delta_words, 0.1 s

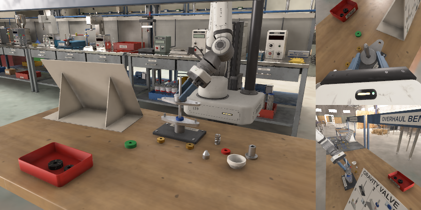R 82 265 910, -67 73 -11, -17 0 99, 47. Base. Camera 420, 0 31 95, 100 1 0

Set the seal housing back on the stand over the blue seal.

R right 1 down 4 away 1 tipaway 0 close 8 B500500500
